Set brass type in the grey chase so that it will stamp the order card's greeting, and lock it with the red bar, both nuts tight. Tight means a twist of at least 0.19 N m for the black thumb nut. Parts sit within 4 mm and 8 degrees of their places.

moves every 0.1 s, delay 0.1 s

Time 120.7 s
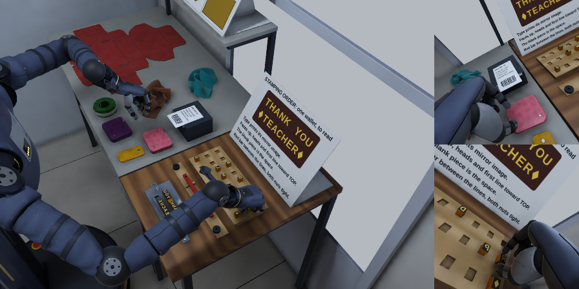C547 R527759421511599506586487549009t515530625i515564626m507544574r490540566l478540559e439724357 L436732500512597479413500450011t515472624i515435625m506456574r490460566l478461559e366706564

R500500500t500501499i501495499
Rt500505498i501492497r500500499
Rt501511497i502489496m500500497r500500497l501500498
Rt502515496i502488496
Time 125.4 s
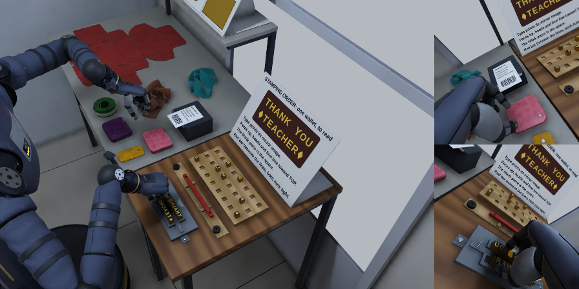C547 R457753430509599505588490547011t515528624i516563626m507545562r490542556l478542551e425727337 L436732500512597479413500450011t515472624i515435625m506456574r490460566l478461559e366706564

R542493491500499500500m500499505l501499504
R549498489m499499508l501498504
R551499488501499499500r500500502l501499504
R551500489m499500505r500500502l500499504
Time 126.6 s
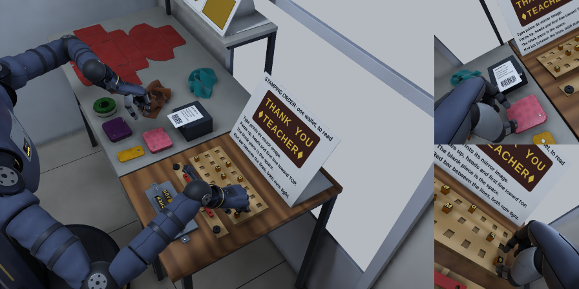C547 R516753417510599506586488549010t515529624i515565625m506543574r490540566l479539560e434721345 L436732500512597479413500450011t515472624i515435625m506456574r490460566l478461559e366706564

R503513499
R500510500
R499507500
R499504500
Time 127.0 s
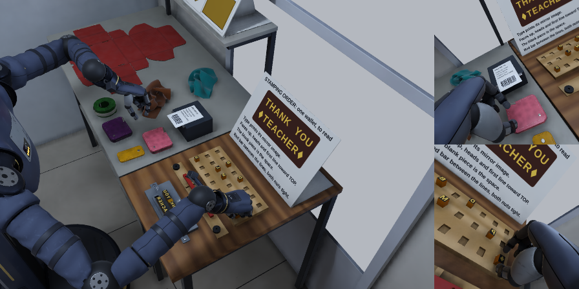C547 R518758416511599507586487549010t515529624i515565625m506543574r490540566l479539560e434723346 L436732500512597479413500450011t515472624i515435625m506456574r490460566l478461559e366706564

hold
R500500500
hold
Rt500504500i500497500
Rt500505500i500496500
Ri500496500
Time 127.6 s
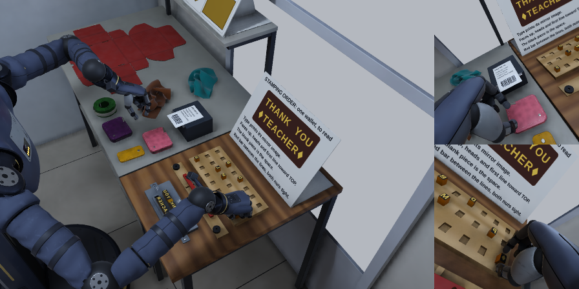C547 R518759416511599506586487549008t515530624i515564625m506543574r490540566l479539560e434724346 L436732500512597479413500450011t515472624i515435625m506456574r490460566l478461559e366706564

R500500501t500505500i500496500
Rt500499500i501496500
Ri501495500
R500499500t500504499i500498499
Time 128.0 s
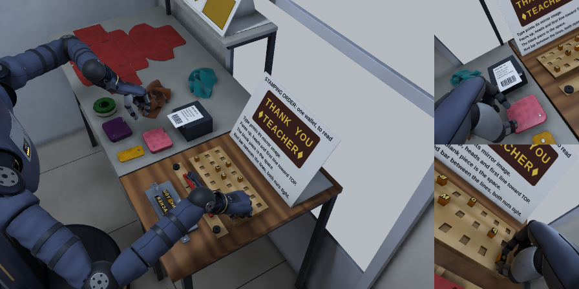C547 R518759416511599507586487549005t515532625i516560626m506543574r490540566l479539560e434724346 L436732500512597479413500450011t515472624i515435625m506456574r490460566l478461559e366706564

R500491500t501511497i500495498m500500499r500500498l500501499
R496481500t501515496i501492497m500500497r500500497l500500497
R484476504t502515496i502489497l501500497
R470478508t501512496i502489496m500500497r500500497l501500497
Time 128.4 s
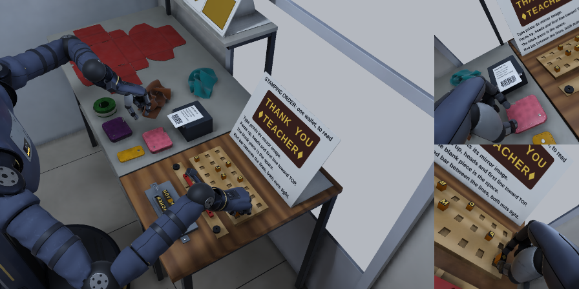C547 R516753417511599507586487549002t515534624i516560625m506544573r490540564l479539558e434722346 L436732500512597479413500450011t515472624i515435625m506456574r490460566l478461559e366706564

R458486512i502488496m500500497r500500497l501501497
R451495514m500500497
R448500515m500500497r500500497l500500498
R447500515m500500497r500501497l500500498e491500488
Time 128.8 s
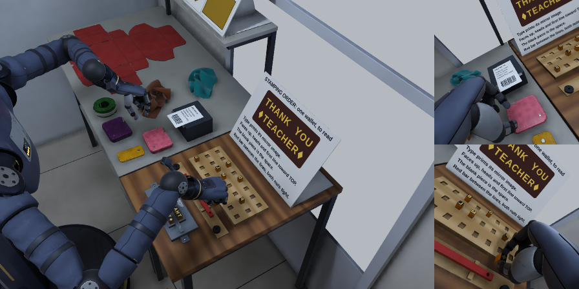C547 R497748422512599507586487549002t515534624i516559625m506544569r490540561l479540555e431721340 L436732500512597479413500450011t515472624i515435625m506456574r490460566l478461559e366706564

R447500515e494500492
R447500515m500500497r500501497l500501498
R447501515
R448501515m500500497r500501498
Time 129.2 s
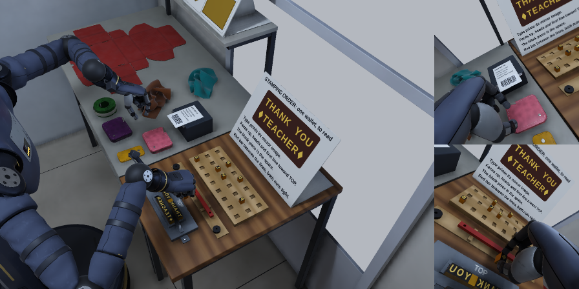C547 R474748429512599507586486549002t515534624i516559625m506544566r490541558l479540552e428722337 L436732500512597479413500450011t515472624i515435625m506456574r490460566l478461559e366706564

R452504513
R459508511t502512496m500501498r500502499l500501499
R475514505
R491516500
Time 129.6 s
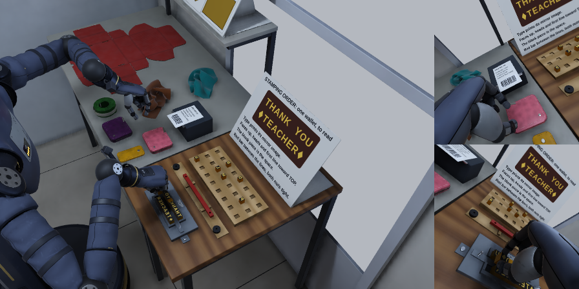C547 R455751434511599507586487549002t515534624i516559625m506544563r490542556l478541551e427727340 L436732500512597479413500450011t515472624i515435625m506456574r490460566l478461559e366706564

R499511499
hold
R500500500
hold
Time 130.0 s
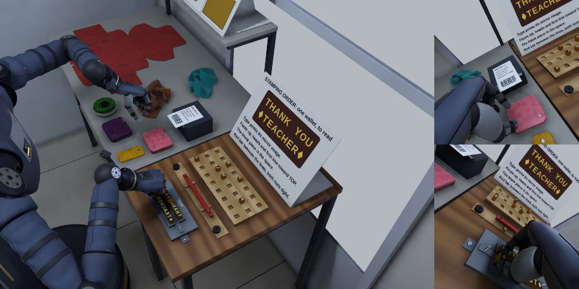C547 R454755434511599507586487549003t515535624i516559625m506545563r490543556l478542551e425729339 L436732500512597479413500450011t515472624i515435625m506456574r490460566l478461559e366706564

hold
R500500498500501500500
R500501497
R500502498501501501500
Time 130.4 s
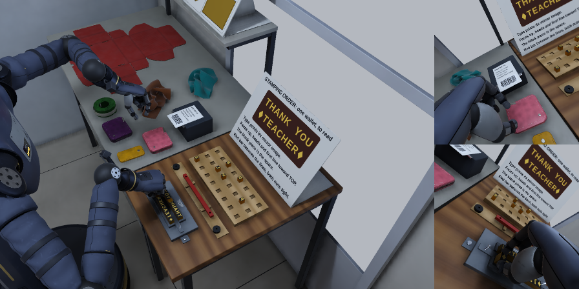C547 R454755433511599506587487548003t515535624i516559625m506545563r490543556l478542551e425729339 L436732500512597479413500450011t515472624i515435625m506456574r490460566l478461559e366706564

R500503500
R499503500500500500500
R499503500
R499504499
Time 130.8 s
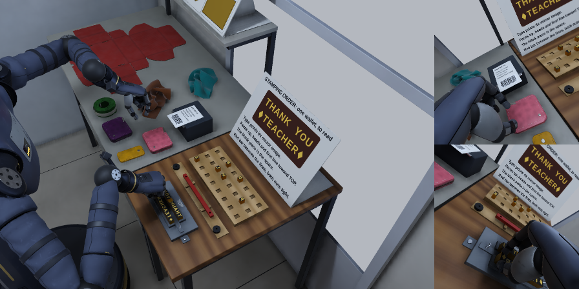C547 R454756433510599507587487548003t515535624i516559625m506545563r490543556l478542551e424729338 L436732500512597479413500450011t515472624i515435625m506456574r490460566l478461559e366706564

R499504499
R500502500
hold
hold
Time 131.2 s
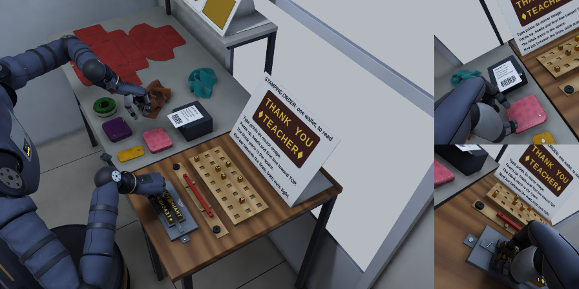C547 R454757433510599507587488548003t515535624i516559625m506545563r490543556l478542551e424730338 L436732500512597479413500450011t515472624i515435625m506456574r490460566l478461559e366706564

hold
R499500500t501506498i501494498 L505501495
Rt499500500i500499500 L510503489
Rt500498500i500501500 L516505482
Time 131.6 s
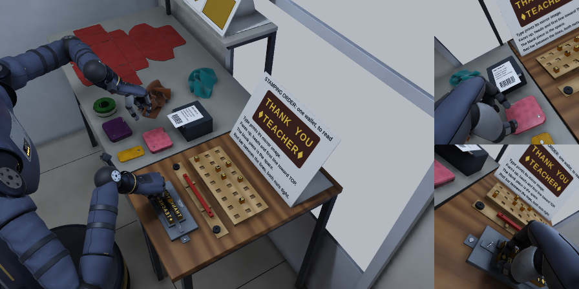C547 R454757433510599507587487548003t515534624i516560625m506545563r490543556l478542551e424730338 L438732499512597479413500450011t515472624i515435625m506456574r490460566l478461559e367707563

R500499499t500497500i500502500 L520506477
R500497499t501496500i500504500 L524507473
R501493500t500497500 L527508469e531502475
R505487499t500498500 L528509468e531500472
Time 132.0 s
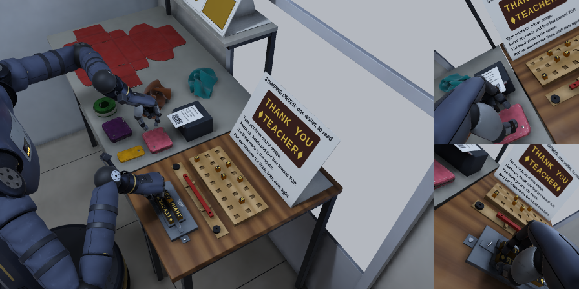C547 R454757432510599507587488548008t515531624i516563626m506545563r490543556l478542551e424729338 L447736488511597479413500450011t515472624i515435625m506456574r490460566l478461559e378709555

R513483496500500501500t500499500m500500502r500498502l500499501 L528509468
R527487491502500503500t500499500i499500500m500500504r500498506l501498505 L529508468499499499500
R540494487503499505500m500499504r500500505l500499504 L529508468
R547497484505499507500m500499507r500499503l500499503 L528510468
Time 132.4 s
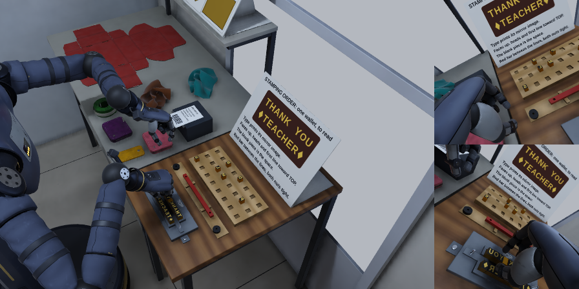C547 R462751430507599509587489548011t515529624i516565626m506545565r490541560l478540554e425725336 L460739474512597479414500450011t515472624i515435625m506456574r490460566l478461560e391710542

R549499483506499508500m500500505r500500502l500500502 L528512468
R550500483505499508500m500501504 L526516470e517502468
R549500484505499507500m500500502r500500502 L524520473e514503470
R544504485505499507500m500500502r500500502l500500502 L518523481
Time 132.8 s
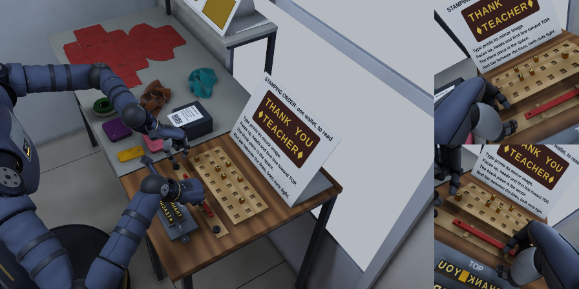C547 R484751423495599516587497549011t515529624i515565626m506544571r490541562l478540556e426720334 L472746460512597479413500450011t515472624i515435625m506456574r490460566l478461559e400711527

R537509488504500506500 L510525489
R523513493503500503500m500500502r500500502 L504522495
R509515497r500500502l501500501e500501501 L501516499
R502510498l501500501e499499499 L499508500500500500500
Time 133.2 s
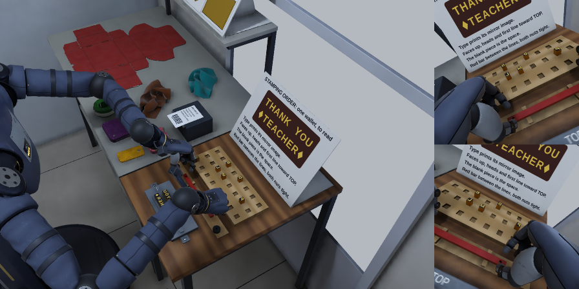C547 R497755419487597521587500550010t515529624i515565626m507544573r490541565l478540558e428721337 L476756455512597479414500450011t515472624i515435625m506456574r490460566l478461560e402715519

L499502500
Rl500499501
hold
R500501500 L500500501
R500505501 L499505501
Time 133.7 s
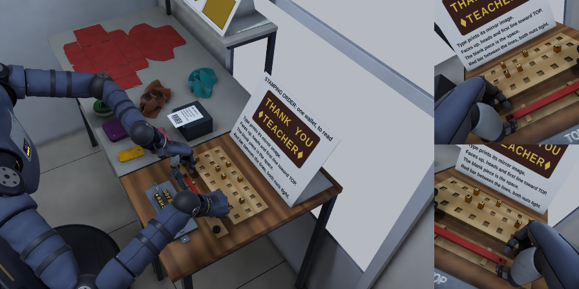C547 R497757418488597521587500550010t515529624i515565626m507544574r490541566l479539560e428721337 L476757455512597479414500450011t515472624i515435625m506456574r490460566l478461559e401716519

R499509501 L499510500
R500510501 L499510500
R500508501500499500500 L499507500500499500500
L500504500
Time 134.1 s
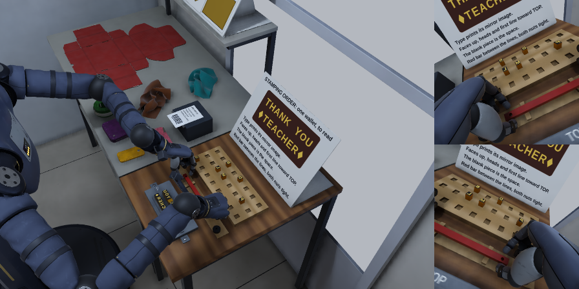C547 R497760418488597521587500550010t515529624i515565626m507544574r490541566l479539560e428722337 L476760455512597479413500450011t515472624i515435625m506456574r490460566l478461559e401718519

R499501500
hold
R500500500
Rt500503500i501495500 Lt500495500i500503500
Rt500504500i501494500
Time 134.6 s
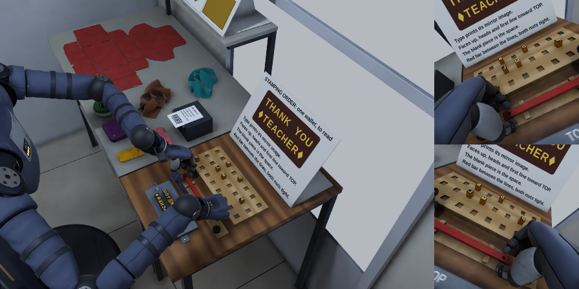C547 R497761418488597521586500551010t515529624i515565626m507544574r490541566l479539560e428723337 L476761455512597479414500449011t515472624i515435625m506456574r490460566l478461559e401719519

Ri501494500 Lt500495500i500504500
Rt500504500i500494499 Lt500495500i500504500
Rt500503500i500494500 Lt500496500i500504500
Rt500499500i500498500 Lt500496500i500504500
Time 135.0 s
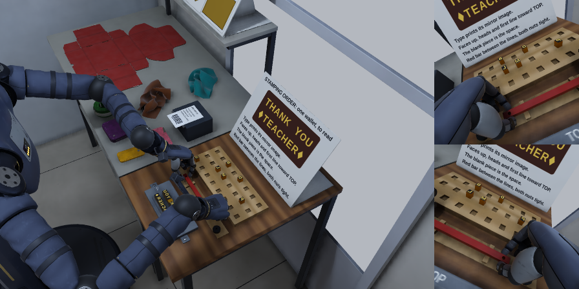C547 R497761418488597521586500551004t515532624i516559626m507544574r490541566l479539560e428723337 L476761455512597479414500449004t515466624i515439625m506456574r490460566l478461560e401719519

Rt500504499i501495498l500500499 Lt500498499i500502499
Rt501509497i502491496m500500497r500500497l501500498 Lt501494498i501506498m500500498r500500499l501500499
Rt501513496i502489495l501501497 Lt501489496i502510496m500500497r500500497l501500497
Rm500500497 Lt502488496i502511496
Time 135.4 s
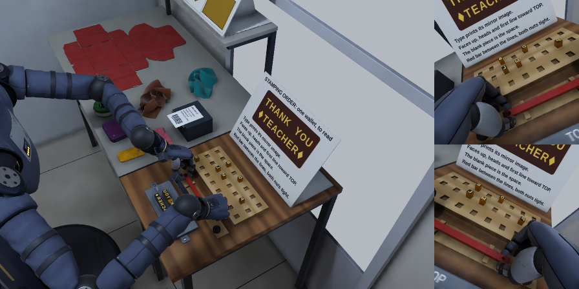C547 R497761418488597521586500551003t515532624i516556625m507544573r490541565l479539559e428723337 L476761455512597479414500449002t515465624i516441625m506456574r490460566l479461559e401719519

R500498500i502489496m500500497r500500497l501500497 L499499500t501488496m500500497r500500497
R500492500m500500497l500500498 L499492500m500500497r500500497l501500497
R498484499m500500497r500500497l500500498 L498484499m500500497
R490479494501500498500m500500497r499500497l500500498 L491479495501500498500m500500497r500500497
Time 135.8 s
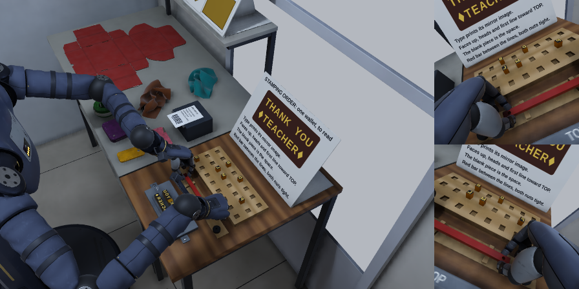C547 R497760419488597521586500551002t515534624i517556625m507544569r491541561l479539555e428722337 L476760455512597479414500449000t515464624i516441625m506456570r490460562l479461556e401718519

R480478488502501496500 L481478489502501496500m500500497r500500497l500500498e503491502
R469485481503501495500m500500497r500501497l500501498 L469485482503501494500e502495500
R462493477504500493500 L462493478504500493500m500500497r500499497l500499498e501502495
R462499478504500493500m500500497r500501498l500501498 L462500479505500494500e501506491
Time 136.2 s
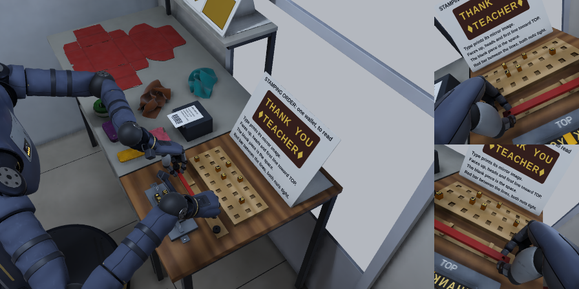C547 R489752414493597524587494550002t516534624i517556625m507544566r490541559l479540553e421716328 L468752451518597481414506450000t515464624i516441625m506456567r490460559l479461553e402715520

R467502481504500494500 L468502482504500494500e502505490
R477505487503500496500 L478505488503500496500m500499498r499499499l500499499
R486507492i501489496m500501499r500501499l500501499 L487507493
R494506496 L494505497500501500500
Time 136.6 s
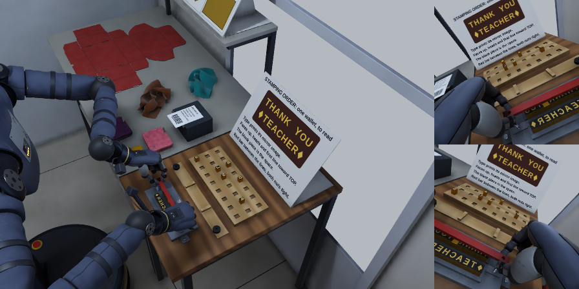C547 R475752406502596529586483549002t516534624i517556625m507544563r490541557l478541551e408698315 L454752443527596487415517450000t515464624i516441625m506456565r490459557l479460552e402718516

R498502499 L498502499m500500499r500498499l500499499
hold
hold
R501502500501500498500 L499502500501500499500
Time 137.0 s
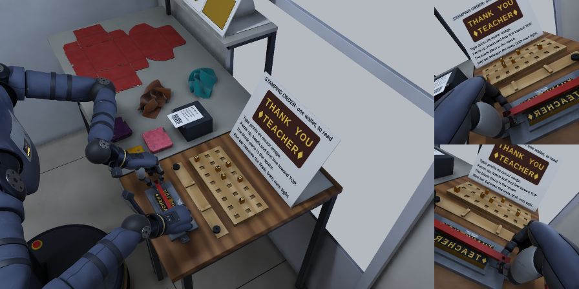C547 R473754405502596529586483549002t516534624i516556625m507545563r490542556l478542551e407696314 L453754442527595487415517451001t515464624i516441625m507455563r490457556l478458551e402719515

R502505500502500497500 L498504499502500498500
R501505500 L498504499501500498500
L499503499
R499502499 L499502500
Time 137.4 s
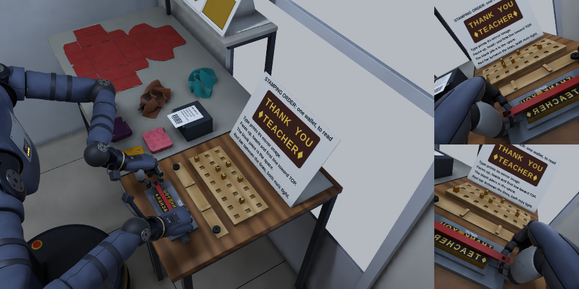C547 R474755405505595531585480549002t515534624i516556625m507545563r490542556l478542551e407696314 L452755442529595488415520451001t515464624i516441625m507455563r490457556l478458551e402719515

R499502499 L498502500
R501502500498500503500 L499502500498500503500
R502502501496500506500 L501502501497500506500
R501501501497500505500 L501502502498500505500
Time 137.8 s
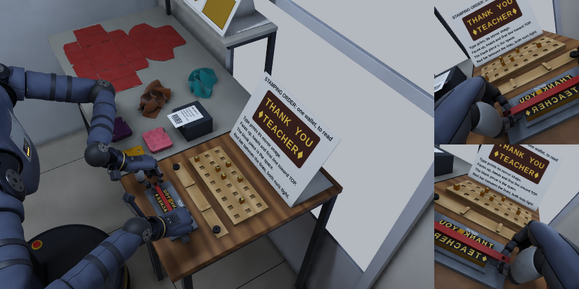C547 R474756405502596529586484549002t515534624i516556625m507545563r490542556l478542551e408697314 L452756442526596486415516451001t516463624i516441625m507455563r490457556l478458551e402720515

R500500500
hold
L500499500
R500500500 L500500500499500501500
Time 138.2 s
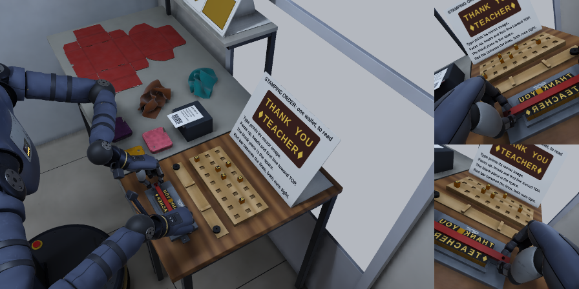C547 R474757405499596527586487549002t515534624i516556625m507545563r490542556l478542551e409699315 L452757442523596485414513451001t516464624i516441625m507455563r490457556l478458551e401721515

R501503501498500504500 L501502501497500504500
R502505501496500508500 L502505502496500507500
R502506501496500506500 L502506502497500506500
R501506501497500503500 L501506501498500503500
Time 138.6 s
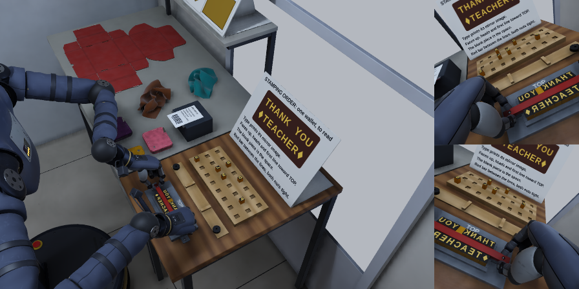C547 R474758405492597524587495549002t515534624i516556625m507545563r490542556l478542551e410703316 L453758442516597481413505450001t516464624i516441625m507455563r490457556l478458551e401722516

R500505500 L499505500499500501500
R500503500 L499504500
R500502500 L500503500
hold
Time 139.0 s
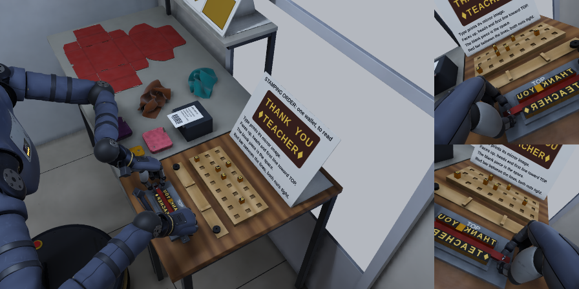C547 R475760405490597522587497549002t515534624i516556625m507545563r490542556l478542551e411706317 L453760442515597480413503450001t516464624i516441625m507455563r490457556l478458551e400723516

hold
Rt501506498i501494498 Lt500495498i501506498
R500499500t501500500i500499500 L500499500t500501500i500501500
Rt500498500i500502500 Lt500502500i500499500
R500498500t500497500i500503500 L500498500t500502500i500497500
R500495500t500497500i500504500 L500495500t500503500i500496500
R500492500t500493500i499510500m500500502r500499502l500499501 L500492501t500509500i500491500m500500502r500501502l500501501e502493501
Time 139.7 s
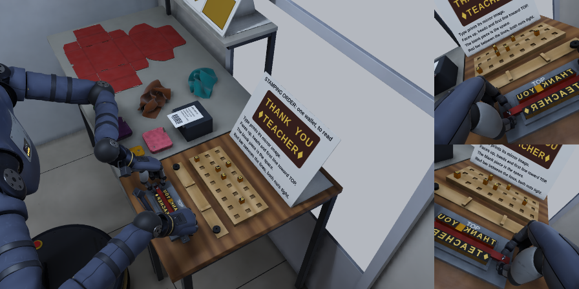C547 R475760405490597522587497549005t516531624i516558625m507545563r490542556l478542551e411706317 L453760442515597480413503450004t516466624i516439625m507455563r490457556l478458551e400723516

R504488501t500491500i499512500m500497504r500497503l501498505 L502488505t500511500i499491500m500500504r500503503l501502505e502491504
R511485501m500500505r500498506l500499504 L505486511500499500500i499493500m500500506r500501505l500501504e501491508
R523488501501498500500m500498508l501498504 L511489522500497500500m500500506r500501503l501502504
R534494501501496500500m500500506r500500503l500499504 L517494532500494500500i500498500m500500506r500500502l500501504
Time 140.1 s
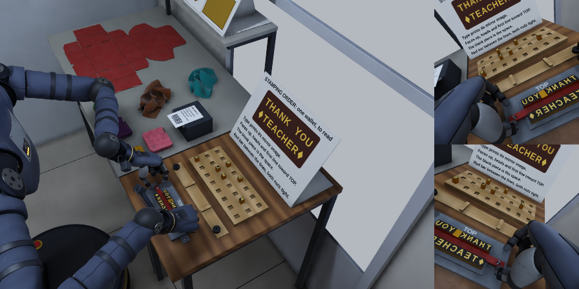C547 R477755405490597522587497549018t516523624i515570625m507543566r490540559l478540554e412706318 L454755444515597480414503450018t515476624i515430625m507455567r490459559l479460554e401720518

R540498501500496500500m499500506r500500502l501499504 L520498538500492500500t500501500m500500502r500499504l501501504
R541501501500496500500r500500502l500501503 L520500539500492500500m500500502r500499504
R536505500500496499500r500500502l500500502 L518504535500492500500m500500502e494497515
R529509500500496499500m500500501r500500502l500500501 L514508529500492499500m500501503r500500502l500500501
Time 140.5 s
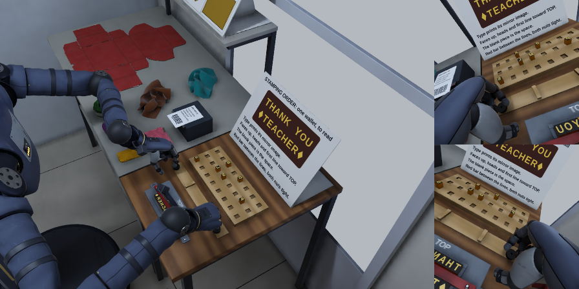C547 R493754405489597522584497555021t515522624i515572625m506543573r490540563l479539559e420715327 L462754460517597482419503441021t515478624i515428625m507455571r490458563l479461558e398718526

R518512500500497499500r500500502 L508512518501493499500m500500501r500501501
R508513500 L504514508m500501501
R502508499 L501508501500498500500r500501501
hold
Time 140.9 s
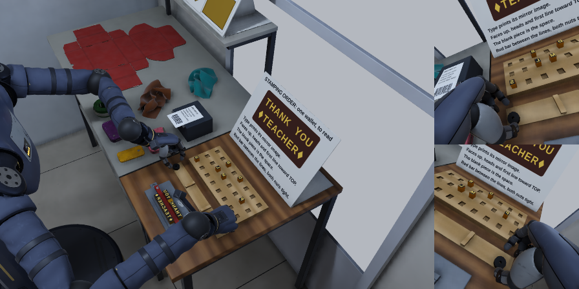C547 R502758406488597522581496558021t515522624i515572625m506543574r490540565l478539559e425720333 L467758468519597484425504434021t515478624i515428625m507456573r490459565l479461559e396720528

hold
hold
R500505500 L499506500
R500510500 L498510499
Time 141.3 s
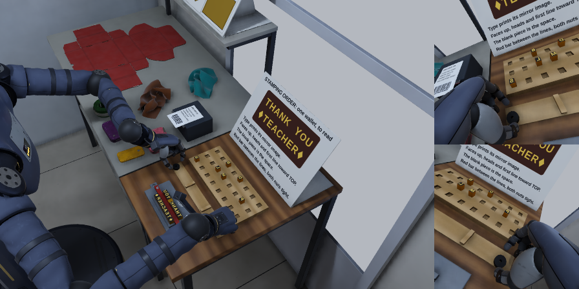C547 R502759405489597522581496558021t515522624i515572625m506543574r490540566l478539559e425720333 L466759468519597484426504433020t515478624i515428625m507457574r490460566l479461559e396720528

R499510501 L498511500
R499508501 L499508500
L499505500
R500502500
